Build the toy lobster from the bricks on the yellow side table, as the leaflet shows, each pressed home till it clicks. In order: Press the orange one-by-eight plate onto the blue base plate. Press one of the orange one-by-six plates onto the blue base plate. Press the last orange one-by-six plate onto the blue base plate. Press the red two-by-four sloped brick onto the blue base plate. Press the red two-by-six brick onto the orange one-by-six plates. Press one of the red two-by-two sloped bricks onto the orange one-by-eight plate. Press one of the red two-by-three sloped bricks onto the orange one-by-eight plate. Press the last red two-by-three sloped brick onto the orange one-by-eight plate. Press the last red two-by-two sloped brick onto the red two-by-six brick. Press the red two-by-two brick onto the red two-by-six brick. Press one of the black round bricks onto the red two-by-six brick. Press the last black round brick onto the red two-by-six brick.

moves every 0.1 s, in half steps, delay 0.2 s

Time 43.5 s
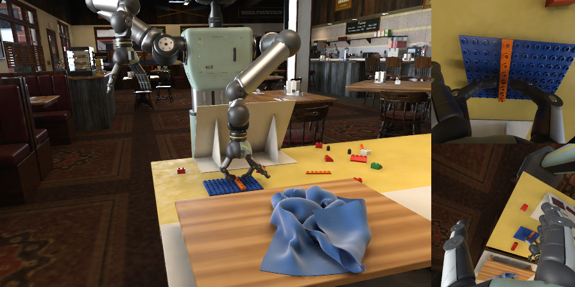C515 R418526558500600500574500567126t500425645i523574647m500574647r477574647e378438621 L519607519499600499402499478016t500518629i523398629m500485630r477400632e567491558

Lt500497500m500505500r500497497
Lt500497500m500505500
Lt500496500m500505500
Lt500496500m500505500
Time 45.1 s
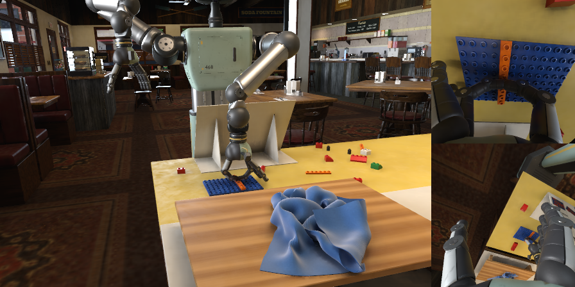C515 R418526558500600500574500567126t500425645i523574647m500574647r477574647e378438621 L519609519499600499402499478000t500509627i523404635m500496628r477411640e567492558

L503516505i500506504
L503518505i500507504r500501500
Li500505503r500502501
L501518504i500504502r500503502
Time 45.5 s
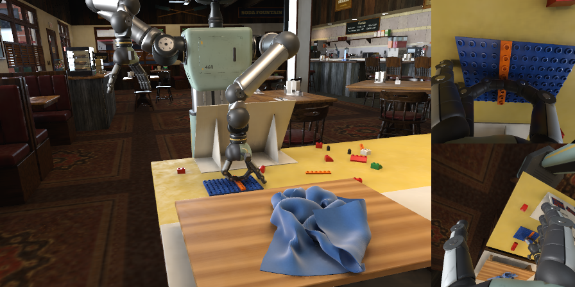C515 R418526558500600500574500567126t500425645i523574647m500574647r477574647e378438621 L519609519499600499402499478000t500508626i523412640m500496628r477411640e567493558

Li500504502r500505503
L501518504
Li500503502r500502501
L501520504i500503501r500501501
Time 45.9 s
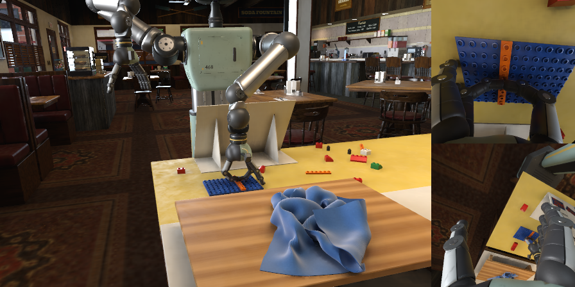C515 R418526558500600500574500567126t500425645i523574647m500574647r477574647e378438621 L519609519499600499402499478000t500508626i523417643m500496627r477416643e567493558

Lr500501501
Li500502500r500501500
Li500504501r500497498
L501516504m500508499r500498499
L501498504t500501502i500498499m500502501r500493495
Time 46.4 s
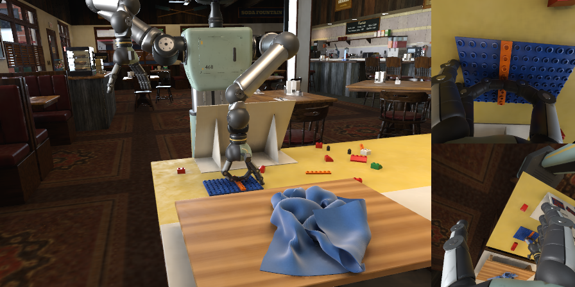C515 R418526558500600500574500567126t500425645i523574647m500574647r477574647e378438620 L519610519499600499402499478000t500508626i523419643m500496627r477416643e566493558

L505480505502498500500t500510504i500489494m500490503r500491493
L519466508500492500500t500515502i500480488m500483502r500487489
L536464513498484500500t500514501i500482488m500483501r500486488
L551476520500476502500i500486490
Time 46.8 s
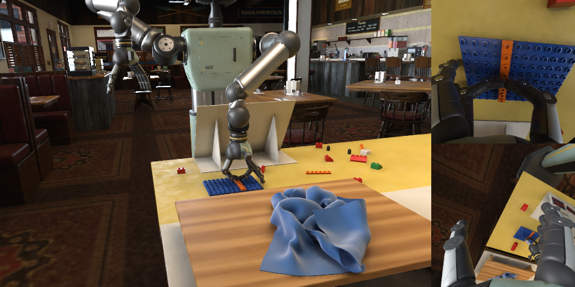C515 R418526558500600500574500567126t500425645i523574647m500574647r477574647e378438621 L520606519499600500403499475007t500515629i523411639m500489630r477410639e569490558

L559490521502472502500
L563496520502472500500r500493494
L564496518500470500500t500501500r500493494
L566496518500470500500r500496496
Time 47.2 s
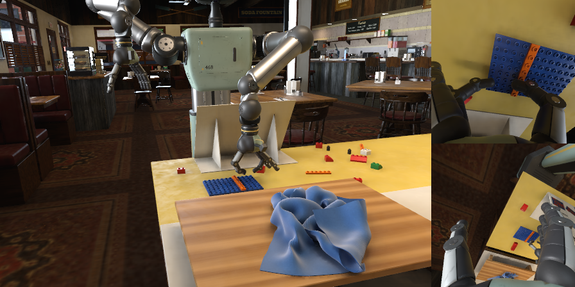C515 R418526558500600500574500567126t500425645i523574647m500574647r477574647e378438621 L532603523499600500410499457028t500524629i523398629m500478631r477401633e582488560

L565498522500470500500
L565498522502470500500
L563500520502470500500
L565498520500472498500
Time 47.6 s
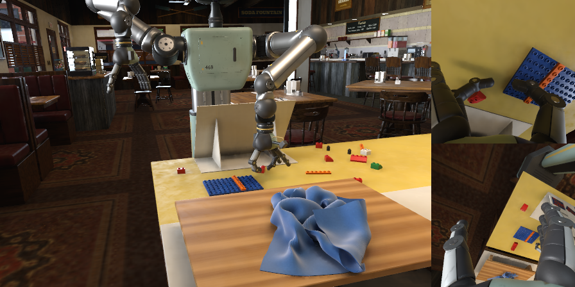C515 R418526558500600500574500567126t500425645i523574647m500574647r477574647e378438621 L546602527499600499422498437029t500524629i523397629m500478631r477398629e596487565

L565498520500472498500
L563498520500470500500e546496527
L565502522500470500500
L563504520500470500500
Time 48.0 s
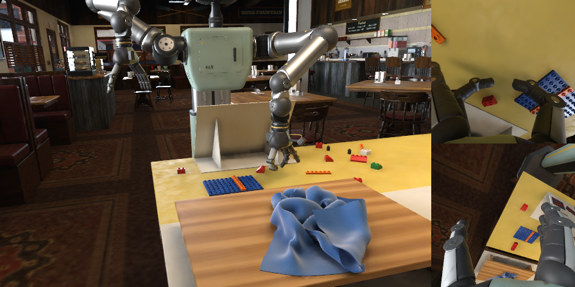C515 R418526558500600500574500567126t500425645i523574647m500574647r477574647e378438621 L560602531499600500438499421029t500524629i523397629m500478631r477398629e607487571

L564504518502470500500
L562506516502472500500
L564508518500470500500
L561510520500470500500
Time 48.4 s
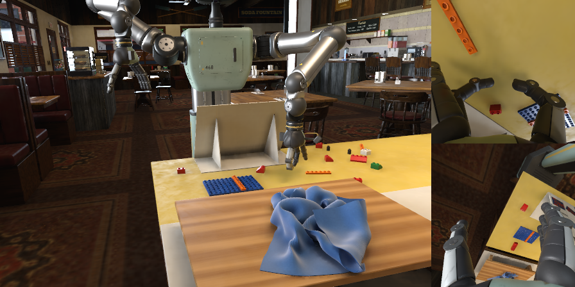C515 R418526558500600500574500567126t500425645i523574647m500574647r477574647e378438621 L574603535499600500457500410029t500524629i523397629m500478631r477397629e617488577

L563510520500470500500e544522539
L563508520500470500500
L563508520500470500500
L556506518500474500500
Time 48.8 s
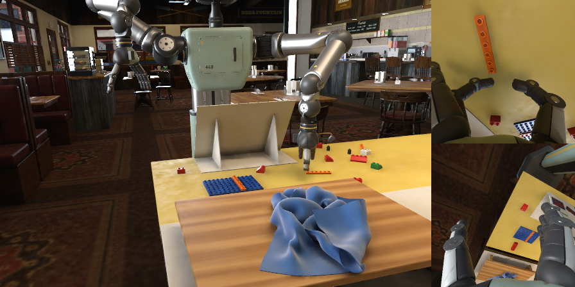C515 R418526558500600500574500567126t500425645i523574647m500574647r477574647e378438621 L588606539499600500479500402029t500524629i523397629m500478631r477397629e627491586

L546506515500478500500
L527514509500488500500
L511520506
L501514504500498498500
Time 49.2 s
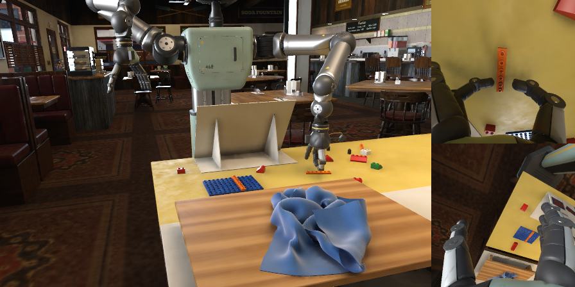C515 R418526558500600500574500567126t500425645i523574647m500574647r477574647e378438621 L598608541499600500495500400029t500524629i523397629m500478631r477397629e631493592

hold
L500498500500500500500
hold
hold
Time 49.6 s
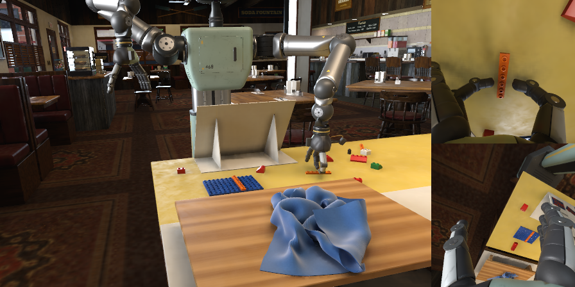C515 R418526558500600500574500567126t500425645i523574647m500574647r477574647e378438621 L598610542499600500495500400029t500524629i523397629m500478631r477397629e631494592

hold
L497502504
L497504506
L497508506500502498500
L497510506
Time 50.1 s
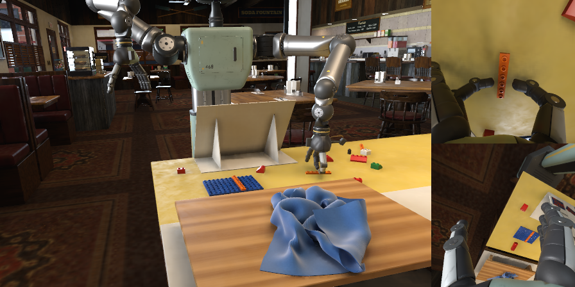C515 R418526558500600500574500567126t500425645i523574647m500574647r477574647e378438621 L597610542499600500495500400029t500524629i523397629m500478631r477397629e631494592

L497508504
L500506502
L500502502
hold
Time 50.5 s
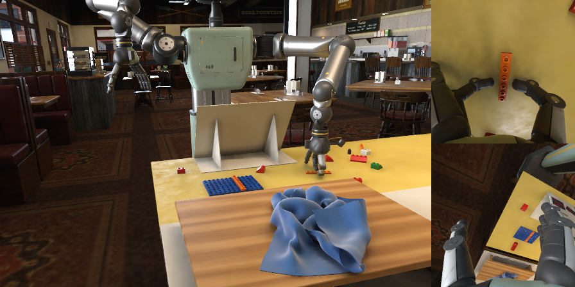C515 R418526558500600500574500567126t500425645i523574647m500574647r477574647e378438621 L597612542500600501495501400029t500524629i523397629m500478631r477397629e630495591

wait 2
Lt500496500m500504500
Lt500495500m500505500
Lt500495500m500505500
Lt500496500m500505500
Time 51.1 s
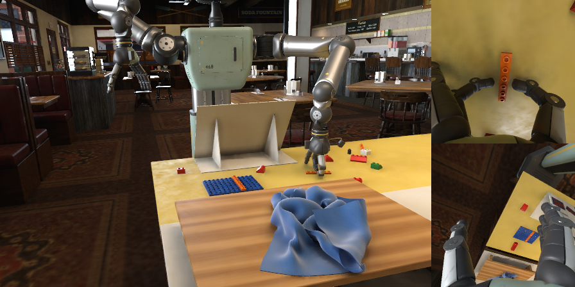C515 R418526558500600500574500567126t500425645i523574647m500574647r477574647e378438621 L597612542500600501494501400024t500522629i523397629m500480631r477397629e630496591

Lt500497500m500505500
Lm500505500
Lt500497500m500505500
Lt500496500m500505500
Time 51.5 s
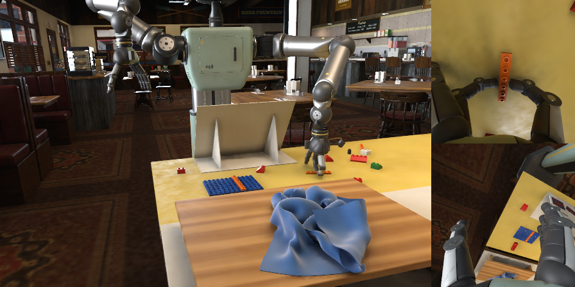C515 R418526558500600500574500567126t500425645i523574647m500574647r477574647e378438621 L597612542500600501494501400015t500518629i523397629m500486631r477397629e630496591

Lt500496500m500505500
Lt500500499m500502499
Lt500498498i500503503m500505497r500502502
Li500506505m500505496r500504504
Lt500496498i500506505m500506497r500505504
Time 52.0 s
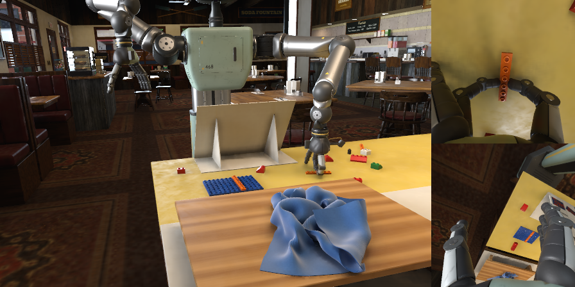C515 R418526558500600500574500567126t500425645i523574647m500574647r477574647e378438621 L597612543500600501494501400010t500517629i523398629m500489631r477398629e630495591

Lr500506505
Li500505504r500506505
Li500506504r500506505
Lr500506505
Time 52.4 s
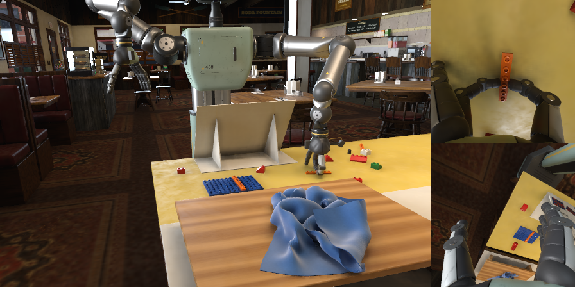C515 R418526558500600500574500567126t500425645i523574647m500574647r477574647e378438621 L597612543500600501494501400010t500517629i523403634m500489630r477403634e630495591

L500500502i500504503r500504503
L502496502i500506504r500502501
L502492500t500495498i500507504m500507497
L502488500i500506504m500508496r500501501
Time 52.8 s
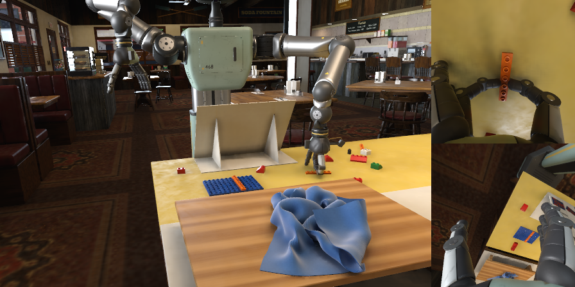C515 R418526558500600500574500567126t500425645i523574647m500574647r477574647e378438621 L597612543500600501494501400009t500517629i523406636m500489631r477406637e630495591

L502486500t500494497i500507504m500509496r500501500
L502484500i500507504m500509495r500501500
L500484502
L500484502i500507503r500506503
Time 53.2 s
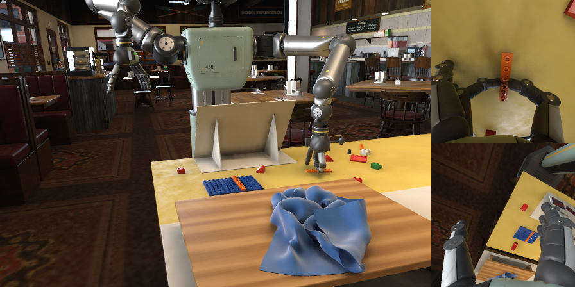C515 R418526558500600500574500567126t500425645i523574647m500574647r477574647e378438621 L597609542500600501494501400009t500516629i523415641m500490631r477410639e631494592

L500484502r500507504
L500486502
L500488502i500502501r500507503
L502492502
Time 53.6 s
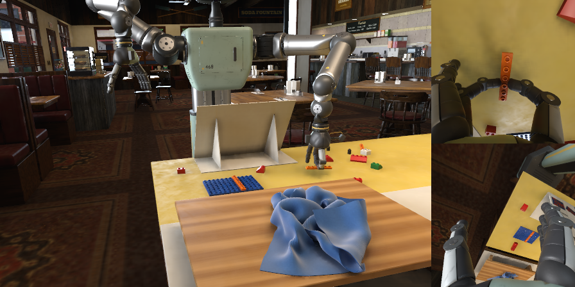C515 R418526558500600500574500567126t500425645i523574647m500574647r477574647e378438621 L597606543500600500494500400009t500516629i523421644m500490631r477416642e632492593

L502494502
Lr500502501
hold
hold
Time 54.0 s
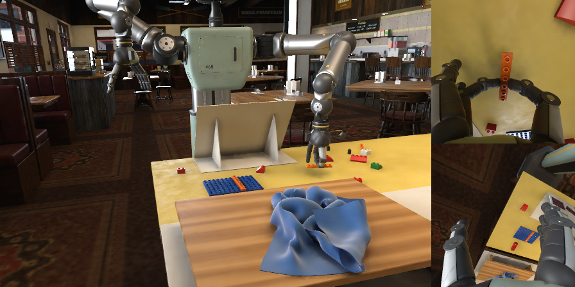C515 R418526558500600500574500567126t500425645i523574647m500574647r477574647e378438621 L597605543500600501495501400009t500516629i523422645m500490631r477422645e632492593

Li500494497r500494497
Lr500494497
Li500494497
Li500494497r500494497
Li500494497r500494497
Li500494497r500494497
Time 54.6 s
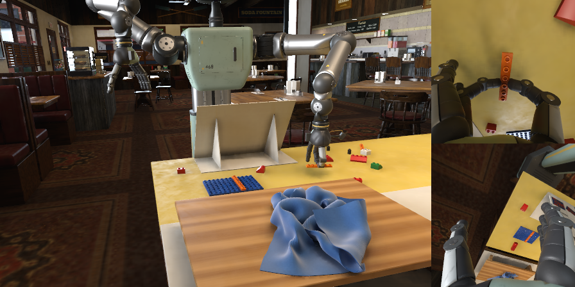C515 R418526558500600500574500567126t500425645i523574647m500574647r477574647e378438621 L597605543500600501494501400009t500516629i523416642m500490631r477417642e632492593

Li500494497r500494497
Li500495496r500495496
hold
hold
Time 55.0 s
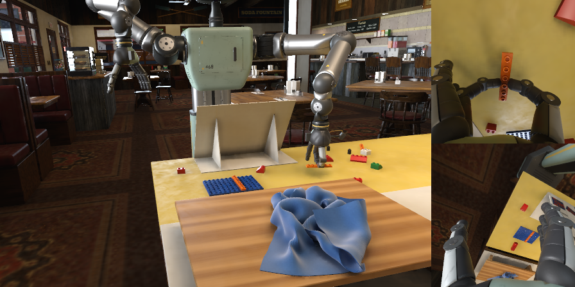C515 R418526558500600500574500567126t500425645i523574647m500574647r477574647e378438621 L597605543500600501494501400009t500516629i523409638m500490631r477409638e632492593

L494488501500498500500
L486480499500492500500
L471482493498482500500
L456490488498474500500
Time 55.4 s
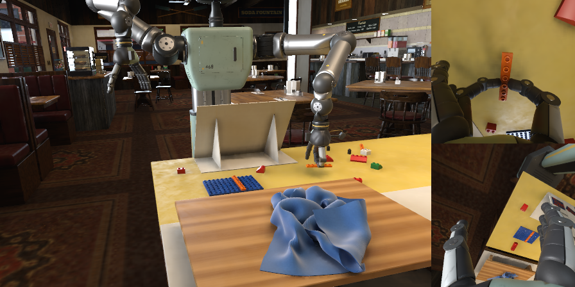C515 R418526558500600500574500567126t500425645i523574647m500574647r477574647e378438621 L597604542500600501496501400009t500516629i523407636m500490631r477407636e632491593

L452494487500470500500
L450492487500470500500
L450492487500470500500
L450494485500470500500e469504468
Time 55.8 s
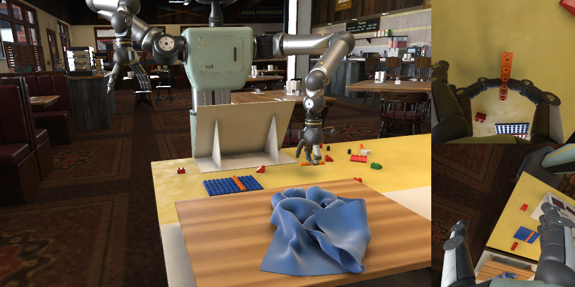C515 R418526558500600500574500567126t500425645i523574647m500574647r477574647e378438621 L587601540500600500516500401009t500516629i523407636m500490631r477407636e627492587

L450496485500468500500
L448494486500470500500
L449494489500470500500
L449494489500470502500
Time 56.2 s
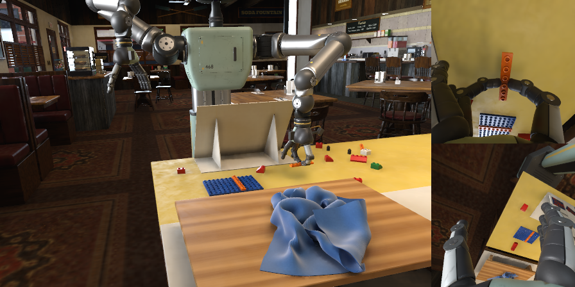C515 R418526558500600500574500567126t500425645i523574647m500574647r477574647e378438621 L576600536500600500538500408009t500516629i523407636m500490631r477407636e621494581

L451496489500470502500
L449494489500470500500
L449494489500470500500
L450492487500470500500e460502472
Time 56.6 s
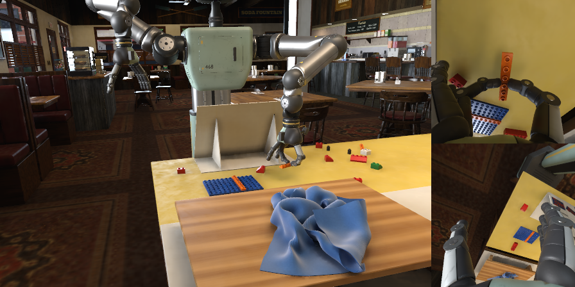C515 R418526558500600500574500567126t500425645i523574647m500574647r477574647e378438621 L565600533500600500558500419009t500516629i523407636m500490631r477407636e614496575

L450494487500468500500
L452498487498470500500
L451502489498470500500
L451502489500470500500
